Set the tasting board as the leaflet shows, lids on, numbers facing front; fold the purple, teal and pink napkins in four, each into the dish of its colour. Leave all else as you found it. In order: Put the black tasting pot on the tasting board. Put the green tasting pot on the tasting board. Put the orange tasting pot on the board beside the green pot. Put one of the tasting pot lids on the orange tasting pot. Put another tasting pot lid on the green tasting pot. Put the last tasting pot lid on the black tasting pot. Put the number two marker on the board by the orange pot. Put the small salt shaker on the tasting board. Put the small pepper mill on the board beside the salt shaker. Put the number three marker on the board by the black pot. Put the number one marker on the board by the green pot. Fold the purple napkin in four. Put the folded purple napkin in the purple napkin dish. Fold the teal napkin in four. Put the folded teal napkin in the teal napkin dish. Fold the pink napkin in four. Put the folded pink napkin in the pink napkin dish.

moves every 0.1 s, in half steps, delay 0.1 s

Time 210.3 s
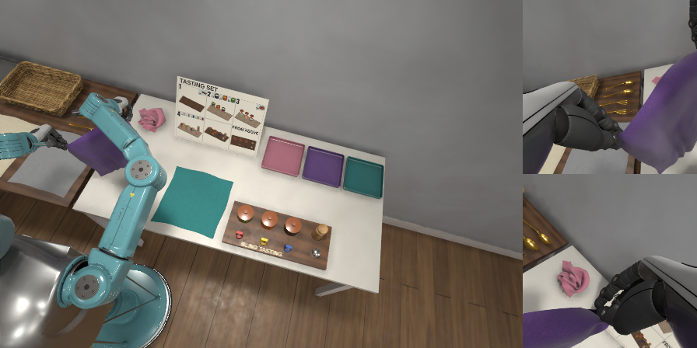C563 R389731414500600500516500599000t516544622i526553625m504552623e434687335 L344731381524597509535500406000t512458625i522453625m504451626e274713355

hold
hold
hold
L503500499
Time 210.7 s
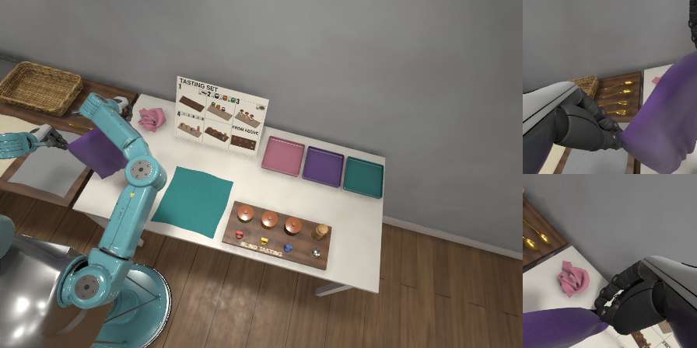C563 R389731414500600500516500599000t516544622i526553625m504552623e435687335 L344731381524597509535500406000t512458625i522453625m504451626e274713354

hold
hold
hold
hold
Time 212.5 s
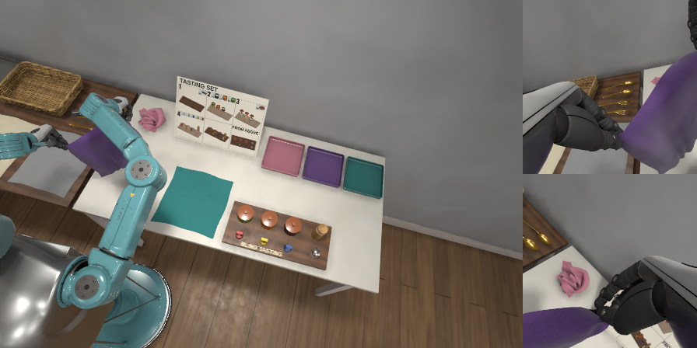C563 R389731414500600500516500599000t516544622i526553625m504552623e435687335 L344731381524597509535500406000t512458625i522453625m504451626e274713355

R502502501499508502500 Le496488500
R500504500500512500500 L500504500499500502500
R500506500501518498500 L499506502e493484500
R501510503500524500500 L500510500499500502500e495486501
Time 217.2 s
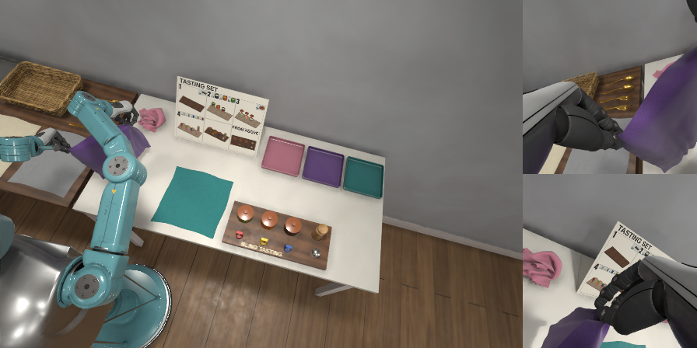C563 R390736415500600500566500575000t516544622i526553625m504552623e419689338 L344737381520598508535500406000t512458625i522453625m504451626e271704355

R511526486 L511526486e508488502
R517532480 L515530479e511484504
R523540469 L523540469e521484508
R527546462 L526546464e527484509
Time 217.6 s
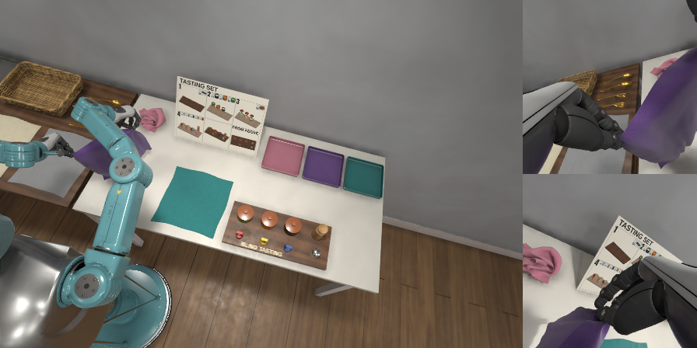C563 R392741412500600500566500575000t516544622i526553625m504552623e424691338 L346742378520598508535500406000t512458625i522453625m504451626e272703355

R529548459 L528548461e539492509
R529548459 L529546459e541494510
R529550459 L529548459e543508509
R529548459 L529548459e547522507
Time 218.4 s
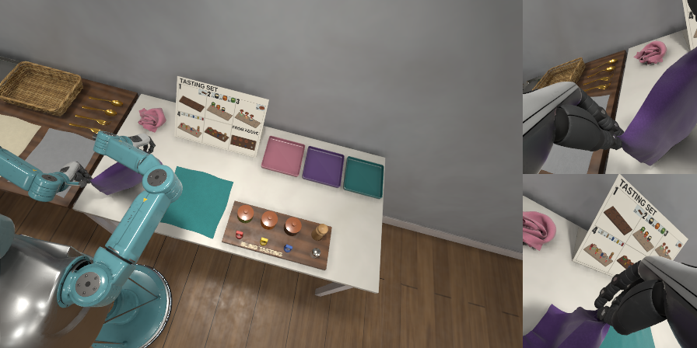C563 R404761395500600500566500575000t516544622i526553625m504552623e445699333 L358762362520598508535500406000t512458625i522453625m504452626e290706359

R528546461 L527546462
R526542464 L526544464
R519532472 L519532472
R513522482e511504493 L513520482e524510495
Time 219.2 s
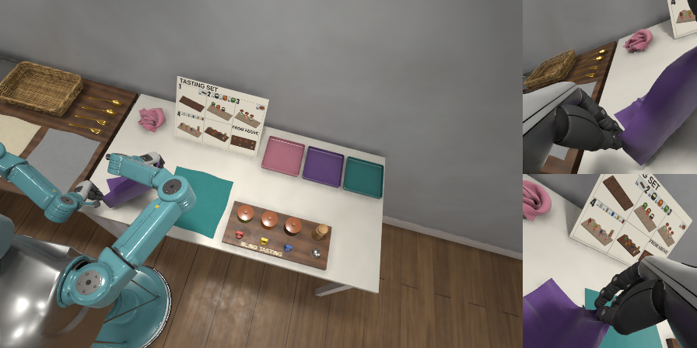C563 R412774385500600500566500575000t516544622i526553625m504552623e454704328 L365775351520598508535500406000t512458625i522453625m504452626e302716357

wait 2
R502504497 L502500501
R507510492 L503502502
R512516488 L503502502
R514518488 L502504504
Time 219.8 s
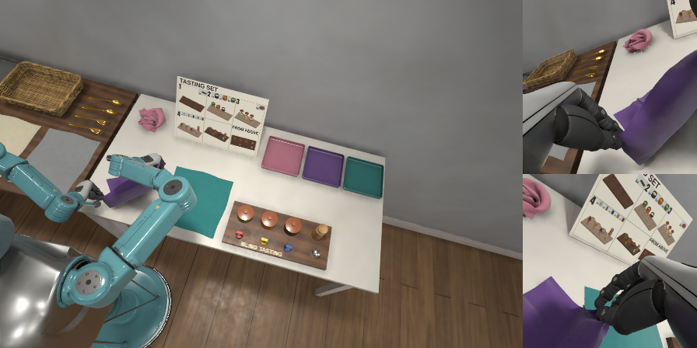C563 R412776384500600500566500575000t516544622i526553625m504552623e454705327 L366775351520598508535500406000t512458625i522453625m504452626e302716357

R511520493 L501506505
R505520499 L498512511
R499524513 L493522524
R492530525 L486532536
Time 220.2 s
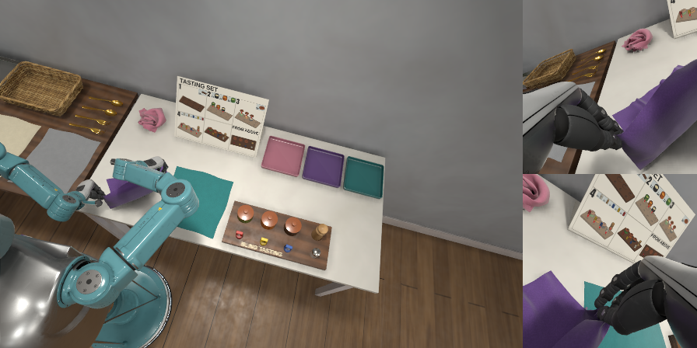C563 R414780383500600500566500575000t516544622i526553625m504552623e456707326 L366777353520598508535500406000t512458625i522453625m504452626e302717357

R491534532 L482538543
R488534532 L482540545
R488534532 L483540544
R490534533e466516515 L483540544e479504499
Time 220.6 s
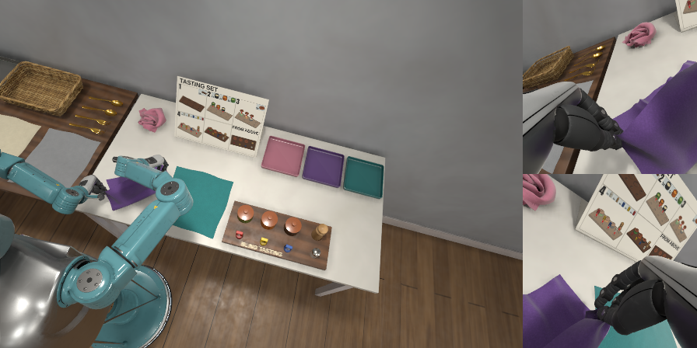C563 R412787389500600499566500575000t516544622i526553625m504552623e451711329 L362785362520598507535500406000t512458625i522453625m504451626e296719357

R489534535 L482540545e482504499
R489532535 L482540545e483506497
R489532531 L483538541
R491530527 L485534537
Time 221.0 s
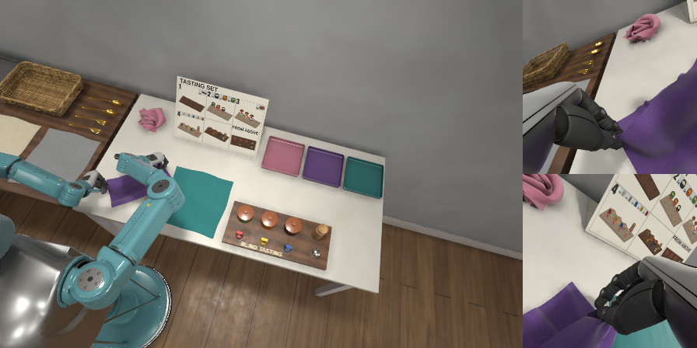C563 R410794396500600499566500575000t516544622i526553625m504552623e443715331 L359793371519598507535500406000t512458625i522453625m504451626e292720356

R491526523 L489530531
R493524519 L491526523
R495518516 L493522517
R496514511 L495516513
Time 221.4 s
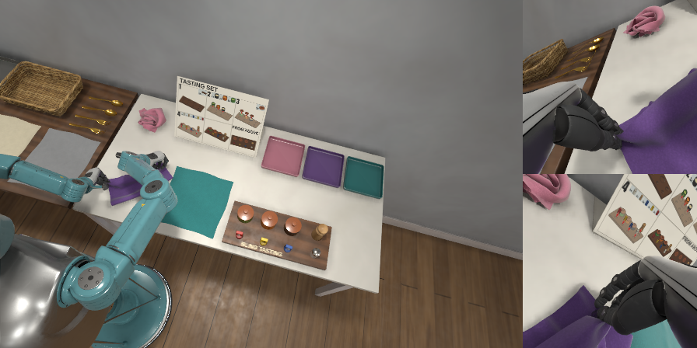C563 R408800401500600500566500575000t516544622i526553625m504552623e436720333 L357799377520598507535500406000t512458625i522453625m504451626e290722355

R497508505 L498508508
hold
L500500500
hold
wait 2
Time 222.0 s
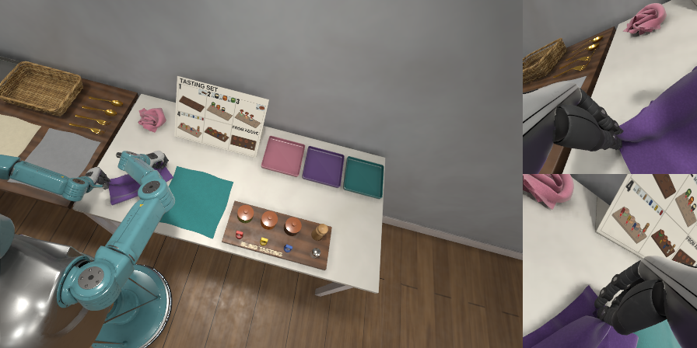C563 R408801402500600500566500575000t516544622i526553625m504552623e434721333 L356801379520598508535500406000t512458625i522453625m504451626e289723355

hold
R498502503 L500502500
R498504508 L499506502
R495506509 L499506502
R495506509 L498506503t506469487m501511494
R496504507t502513494i495490495m501499499 L497504505t505479492i498511495m501506496
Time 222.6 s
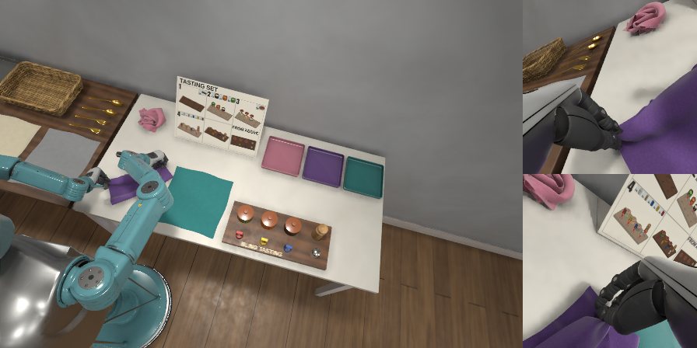C563 R407802403500600500566500575000t516544622i526553625m504552623e433722333 L356802379520598508535500406000t512458625i522453625m504451626e289724355

Rt500502500i496497499m500502501 L496502507t504488496i499505498m500503498
R499500502t500487502i496509501m500511502 L498500508t502505499i499494500m498496499
R498500503t500491503i498505501m500505502 L498498508t502499499i499498500m499500499
R498500503t501485502i498511500m500510501 L495498509t503504499i499493500m499495499
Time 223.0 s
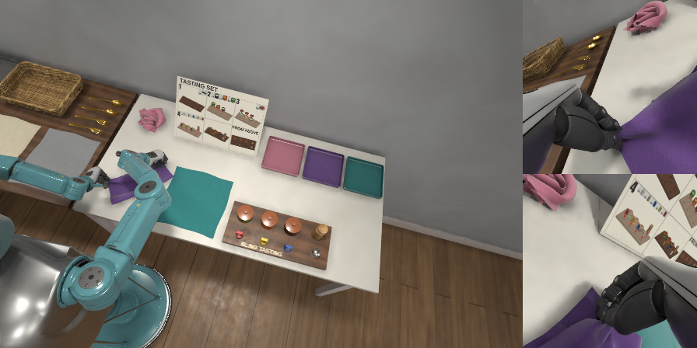C563 R406802404500600500566500575000t514542623i523555625m504556624e431722333 L355803380520598508535500406000t512458625i522451625m505449626e289724355

R497496505t500486501i499512500m500510501 L493498512t503508499i498488500m499490499
R497488510t500485500i499514500m500513500 L490494522t503516498i497481499m499483499e494486503
R495480513i500510500m500510500 L485490529t501503500i499496500m500498500
R494474510 L483482529499504502500t499503500i501499500m501498500
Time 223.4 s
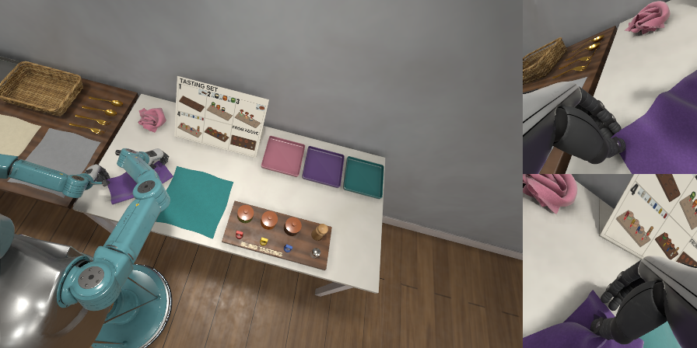C563 R406801406500600500566500575030t515524625i521569625m504569626e430722334 L354802383520598508535500406013t516466624i520438625m504439625e288722355

R494472506 L486476524498508503500t499504501i501498501m501496501
R500466500 L493466517499518506500t499509500i501492500m500490500
R503462495 L497458510499524509500t500502500i500498500m500498500
R505458491 L499452506498528511500t500505500i500496500m500496500
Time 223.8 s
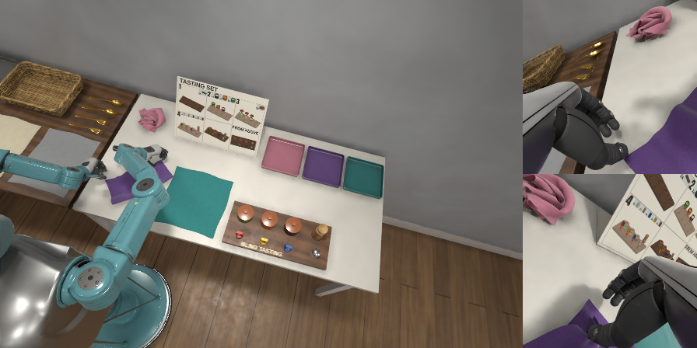C563 R405795407500600500566500575040t515519625i521574625m504574626e430719334 L351797388518598506529500404025t515473624i521433626m504433626e284717356

R506458490e524468503 L499452506497528510500t500502500i500498500m500498500e484450507
R505464491 L499458506498526508500t500507500i500494500m500493500
R504470493 L500466504498522508500t500502500i500498500m500498500
R503478495 L499476502499514506500t500504500i500496500m500497500
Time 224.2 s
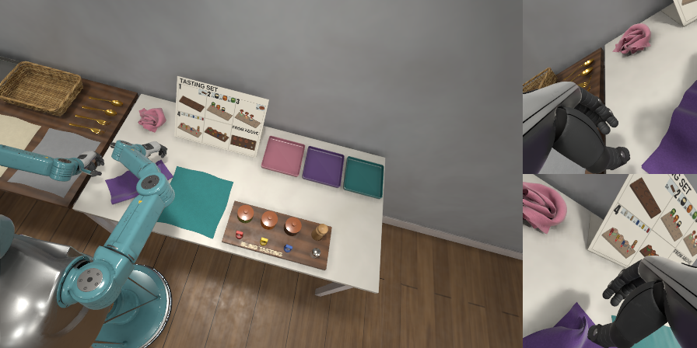C563 R406787405500600500566500575041t515519625i521574625m504574626e435713334 L350787389512599502509501400033t515477624i521429625m504429625e281708357

R502488497 L499484502499508502500
L499494502500504500500i500498500m500498500
R500498500
L500500500
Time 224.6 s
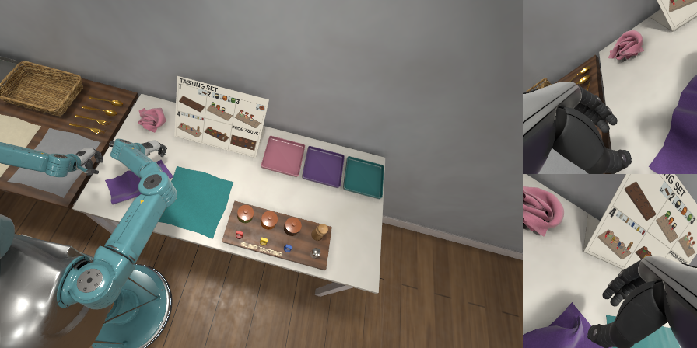C563 R406784404500600500566500575041t515519625i521574625m504574626e437712334 L350784390509600500501500400039t515480624i521426625m504426625e279705357

hold
hold
R498500499 L501500503500504500500
R498502496500502500500i500501500m500501500 L503500506499508502500t500501500i500499500m500499500
R495504488 L507498511501512503500
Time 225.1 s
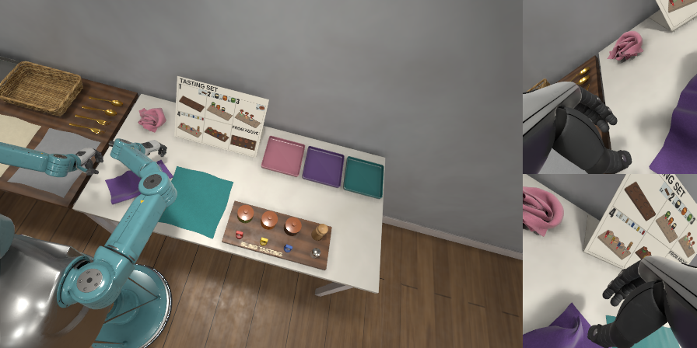C563 R406783404500600500566500575041t515519625i521574625m504574626e437711334 L350784390509600500500500400040t515480624i521426625m504426625e279705357

R494506483500504500500t500499500m500502500 L510496515501518503500t500502500i500498500m500498500
R493508480i500501500 L513496522501526503500i500499500m500499500
R491508476500504500500t500498500i500502500m500502500 L514496527502532504500t500502500i500498500m500498500e503484502
R491510472500506500500 L516496528502536504500i500499500m500499500
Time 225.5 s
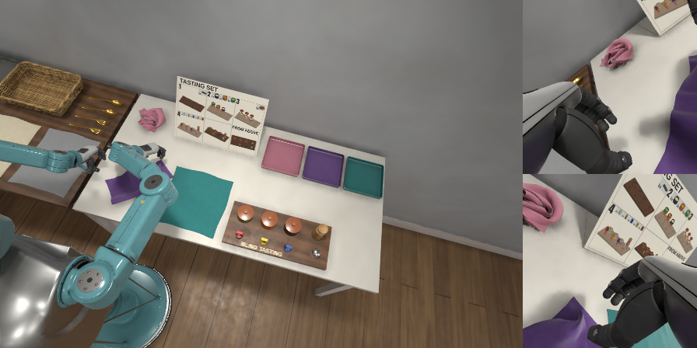C563 R405784401500600500568500574042t515518625i521575625m504576626e438712334 L352783393507600499487500401043t515482624i521424625m504424625e279704357

R491510472500506500500t500498500i500502500 L517496526501536503500t501502500i500498500m500498500
R490510473500506500500m500501500 L517496526501536503500
R490510473500506500500t501498500i500502500m500502500 L517496526502536504500t500502500i500498500m500498500
R488512472500506500500e497502501 L517496526502534504500
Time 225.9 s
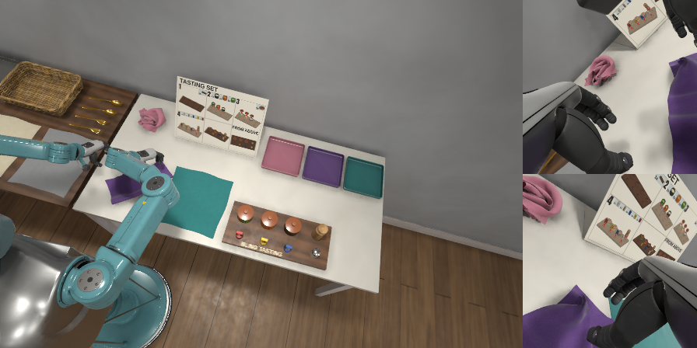C563 R403786395500600500571500571046t515517625i521577625m504577626e439713333 L355782399504600499462501408046t515484624i521423625m504422625e281701358

R488512470501506498500t500498500 L519498523501534503500t500502500
R485512470500506500500 L522498522501536503500i500499500
R485516470498506499500 L523500520502536501500
R485518470498508499500 L527500518502536501500e524504503
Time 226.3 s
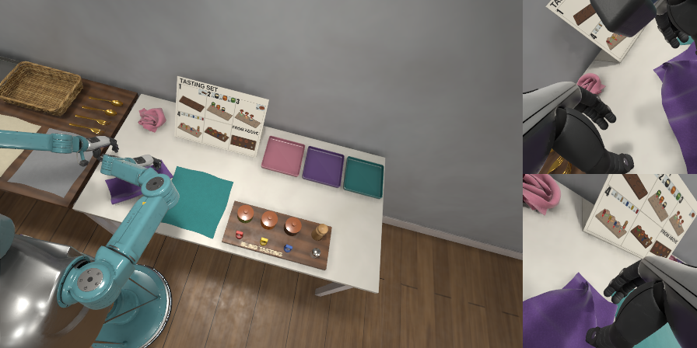C563 R401789389500600501574499568049t515515625i521579625m504579626e439715333 L359782404501600499439500421049t515485624i521421625m504421626e285699358

R483522469500508500500 L528502516502536501500
R481522470500508500500 L529504515502536501500
R481524470500508500500 L532506512500536500500
R481524470500508500500 L532506509500534500500
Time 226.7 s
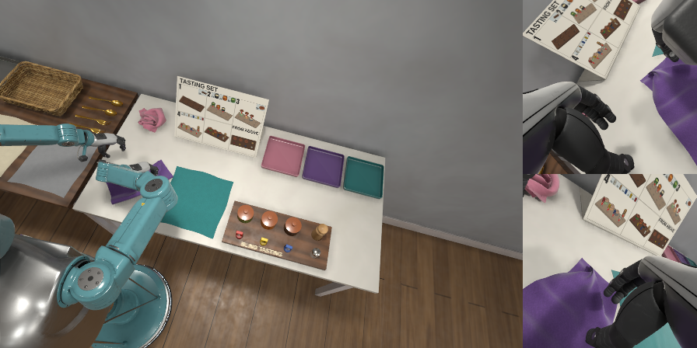C563 R397793383501600501577499563050t515515625i521579625m504579626e436718333 L365782407500600500421500439050t515486624i521421625m504421626e291701359

R483522474500508500500 L528506507501532498500
R487518478500506500500 L522504506501524498500
R490514485500504500500 L517504503500518500500
R494514490e490502501 L513506498502510501500
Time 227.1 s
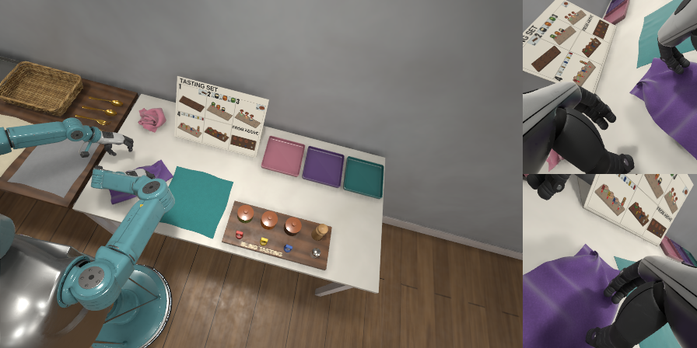C563 R394797378501600501580499559050t515515625i521579625m504579626e434722333 L370783409501600500410501456050t515486624i521421625m504421626e295711358

R498514496 L509510493
hold
R500504500
hold
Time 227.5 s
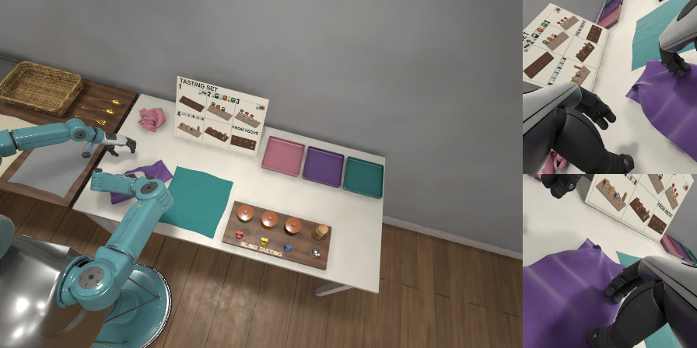C563 R393800376501600501581499558050t515515625i521579625m504579626e432723333 L373785409501600501408501461050t515486624i521421625m504421626e298712358

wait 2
R501506498
R503512495
R505516496
R504516498
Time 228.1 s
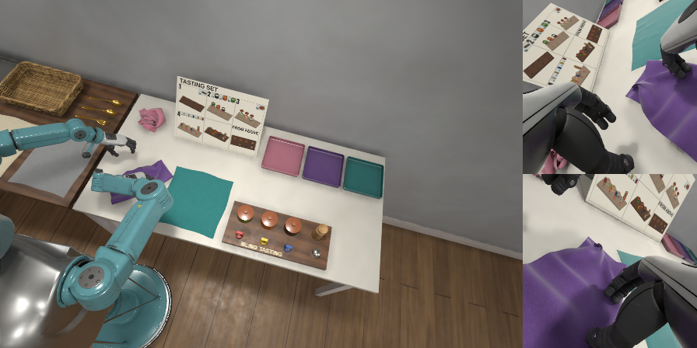C563 R393802375501600501581499558050t515515625i521579625m504579626e432724332 L373785409501600501408501461050t515486624i521421625m504421626e297712358

R501514498
R501512498
hold
hold
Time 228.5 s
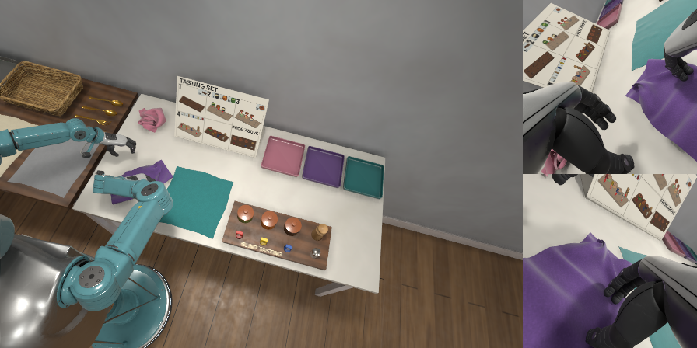C563 R394804375501600501581499558050t515515625i521579625m504579626e432725332 L373785409501600501408501461050t515486624i521421625m504421626e297712358

Rt501500500
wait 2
Rt500503500i500498500m500499500
Rt501508499i500495499m500497499
Rt501514498i500492499m500495499 L500500500
Rt501515498i500492499m500495499
Rt501518497i500489499m500493499
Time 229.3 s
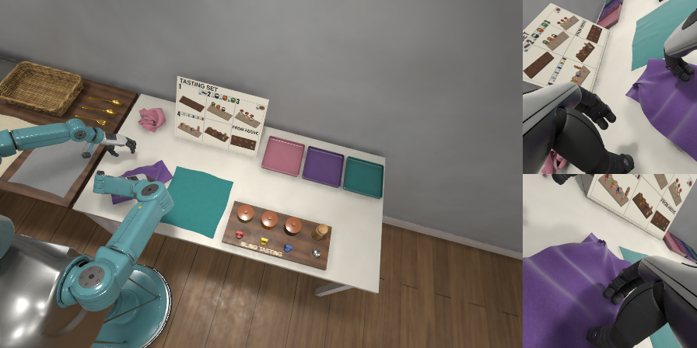C563 R394804375500600501581499558041t515519624i521574625m504577625e433725332 L373785408501600501408501461050t515486624i521421625m504421626e297712358

R500504500t501512498m500494499
Rt501511498i500492499m500493500
Rt500504499m500495500
Rt500501500m500496500
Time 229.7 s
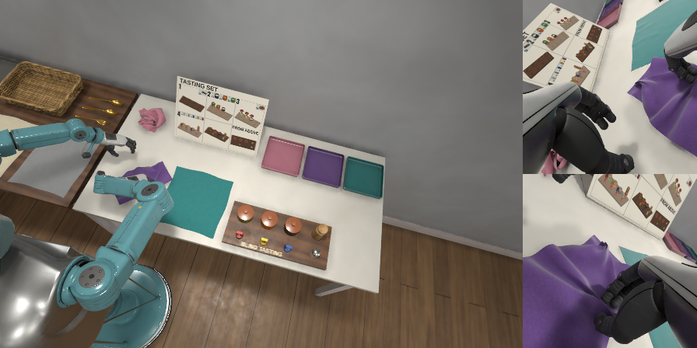C563 R394804375501600501581499558016t517536621i521564624m504569624e432726332 L373785408501600501408501461050t515486624i521421625m504421626e297712358

Rt499498501i500499500
Rm500498500
Rt500501500i500498500m500498500
Rt500504499i500496499m500497500
Rt501512496i499491498m500495499
Rt501513496i499491498m500494499
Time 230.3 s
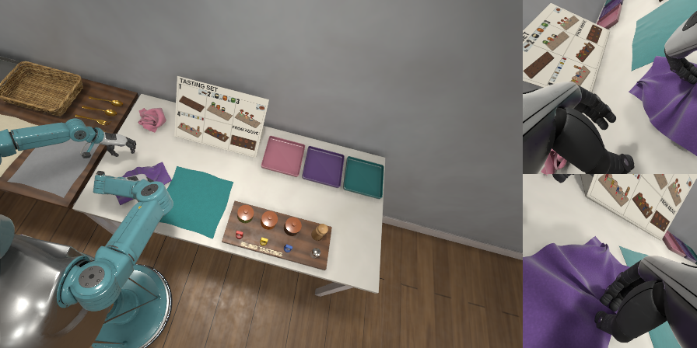C563 R394805375501600501581499558010t516537621i521560623m504564623e432726332 L373785408501600501408501461050t515486624i521421625m504421626e297712358

Rt501511496i500492498
Rt501511496i500492497m500496499
Ri500491497m500496499
Rt501512495
Rm500496499
Rt501513495i499490496m501496499
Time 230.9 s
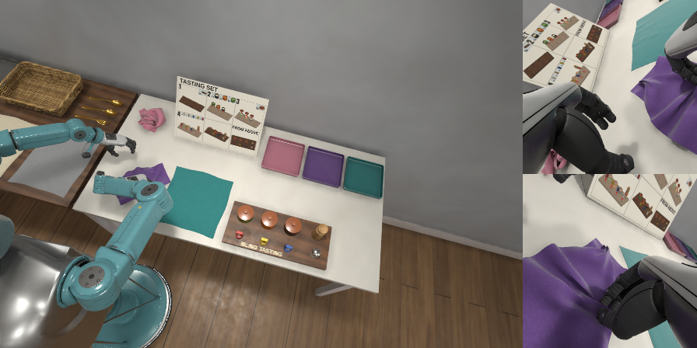C563 R394804375501600501581499558000t516542621i520557623m504558623e432726332 L373785408501600501408501461050t515486624i521421625m504421626e297712358

hold
Ri500490497m500496499
hold
Rm500495499
Rt501514495i499489496
hold
Rt501515494m500495498
Rt501518492i499486494m500494497
R500502500t502519491m500493497 L500502500
R500498500
R502496501
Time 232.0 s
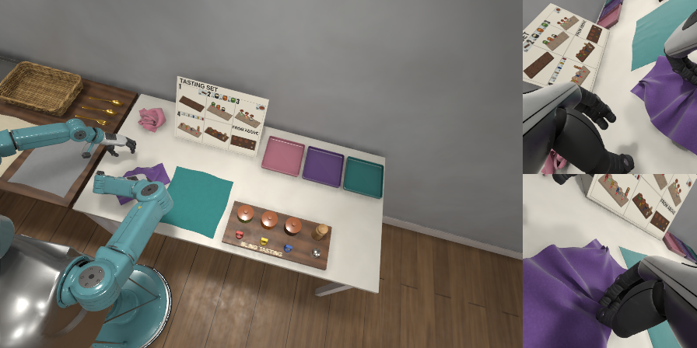C563 R394804375501600501581499558000t517542622i521556624m504557624e432725332 L373785408501600501408501461050t515486624i521421625m504421626e297712358

R502496501 L500502500
R500496500500498500500i499485494 L501502498
R501498498502494504500 L504504493i500499500m500499500
R503498499505488508500 L509508489500502500500
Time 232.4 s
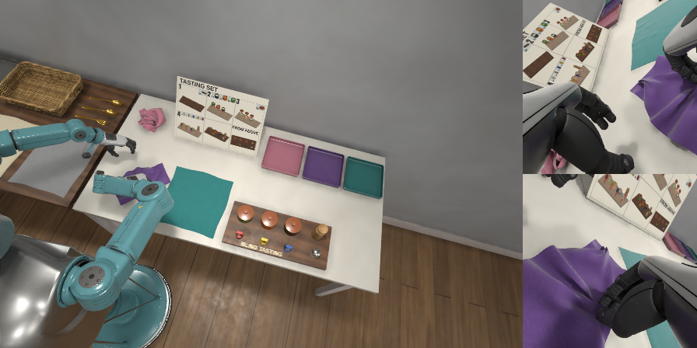C563 R394803375501600501581499559000t517542622i521556624m504556624e433725332 L373785408501600501408501461050t515486624i521421625m504421626e297712358

R503498499507482509500 L512512484t500501500m500498500
R503498499510478511500t501520492m501494498 L515516479500502500500i500499500m500499500
R503498499511474513500 L514518476t500502500i500498500m500498500
R503498499511472513500t501520491 L515518474500502500500m500499500
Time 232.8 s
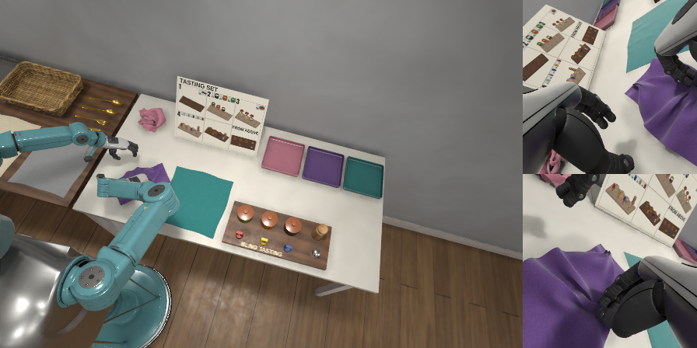C563 R394803375494600505573500568000t517541622i522556624m504556624e439724330 L375787405501600501407501462052t515486624i521420625m504419626e298713358

R503498499512472514500t501521491i498484494m500493497e544486484 L518518473t500502500i500498500m500498500e509498501
R503496499511472516500t501521490m500492497 L516520472500502500500e512496500
R504496498510472515500i499483493 L518518473t500502500i500498500m500498500
R504498498511474513500t502522490 L518518473500502500500i500499500
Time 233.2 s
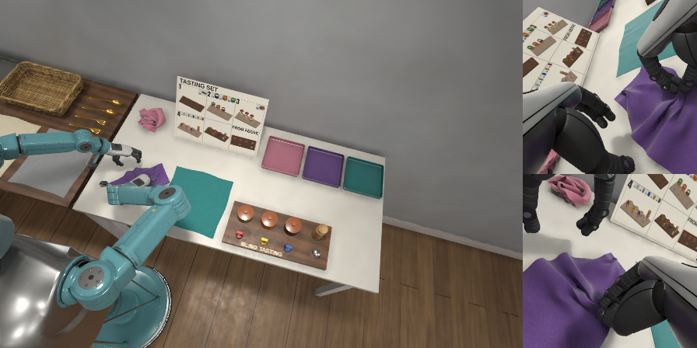C563 R394802375482598511558501582000t516542623i520556625m504555624e449721327 L378792399501600501407501463055t515488624i521418625m504418625e300713358

R503500499509478512500 L516520472
R500500500507482511500m500493497 L516524472
R500498500505488508500i497484493 L514522476
R501498498501492505500 L511518481
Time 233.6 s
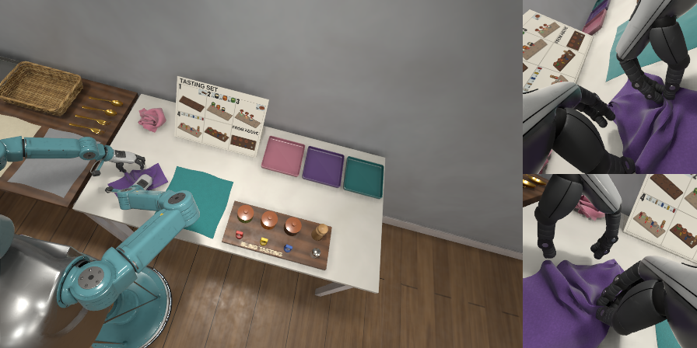C563 R394802375472595514543500590000t517543623i523555625m504553624e456721323 L382796394501600501407501464058t515489624i521417625m504417625e303713358

R501500498501496503500t501522490 L507510488
Ri496484493 L503506495
Rm501494497
L500500500
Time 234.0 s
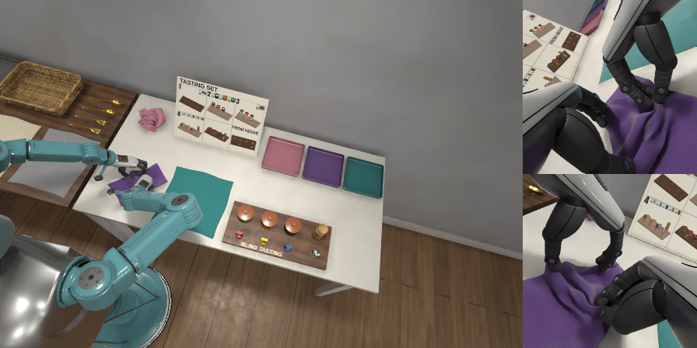C563 R394802375469594514540500592000t517543623i524555625m504552624e458721321 L384798391501600501407501464058t515489624i521417625m504417625e304714357

Ri496483493
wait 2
Rt502523489m500493497
Lt500501500i500499500
L497500498500498500500e488504500
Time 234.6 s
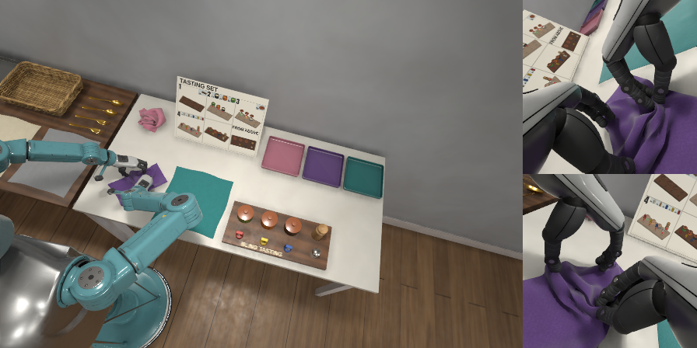C563 R394802375469594514540500592000t517543623i525554625m505552624e458721321 L384798391501600501407501464058t515489624i521417625m504417625e304714357

L491500495500494500500t500502500i500498500m500498500e483502501
L484500488500488500500t500502500e477496503
L478498482500484500500e468496502
L479506481500484500500t500502500i500498500m500498500
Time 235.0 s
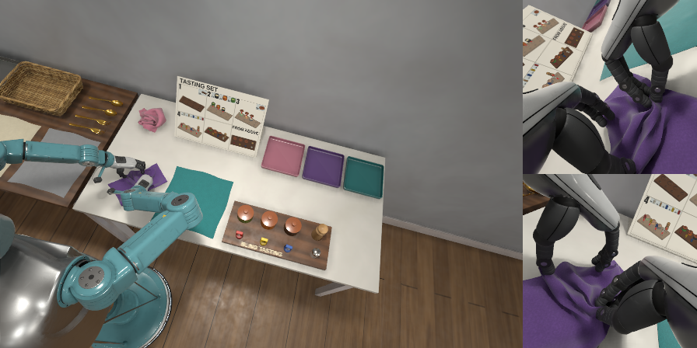C563 R394802375469594514540500592000t517543623i525553625m505552624e458721321 L381798389501600501409501459061t515491624i521415625m504415625e301714358

L485514486498488499500
L492522493500494500500
L497526498
L500524500
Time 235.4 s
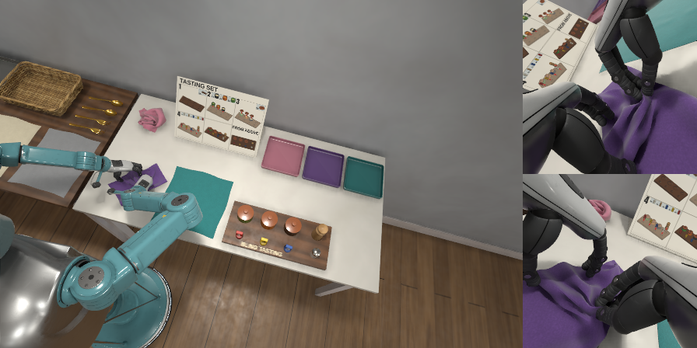C563 R394802375469594514540500592000t517543623i525553625m505552624e458721321 L379802387501600501412501452064t515492624i521414625m504414625e297716357

L502518501
L500510500
hold
hold
hold
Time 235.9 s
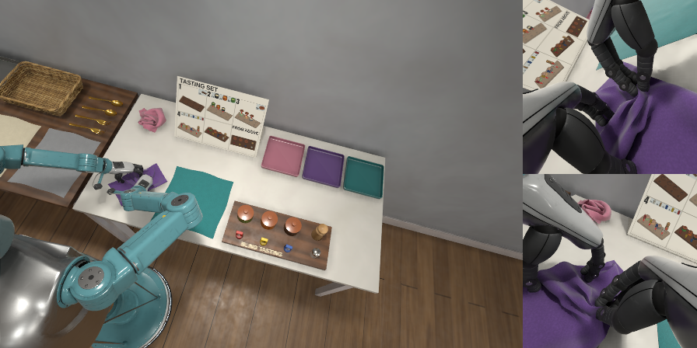C563 R394802375469594514540500592000t517543623i525553625m505552624e458721321 L379804387501600501412501452063t515492624i521414625m504414625e298719357

Lt501500500m501500500
Lt501497500i500502500m501502500
Lt501496500m500501500
Lt501489500i500506500m500503500
Lt501483499i499510500m500506500
Lt501481498i499511499m500507499
Lt501481497i500513498m500509499
Li500510498m500508499
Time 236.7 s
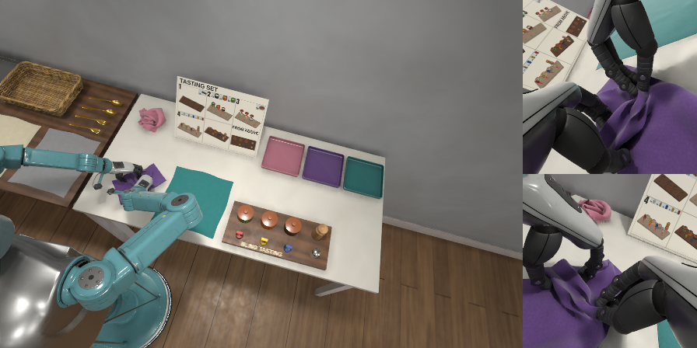C563 R394802375469594514540500592000t517543623i525553625m505552624e458721321 L379804387501600501412501452039t516476623i521424625m504420624e298719357

Lt500496500i500506500m500506500
Lt499501501m500505501
Lt499504502
Lt500501500i500501500m500503500
Li500502500m500503500
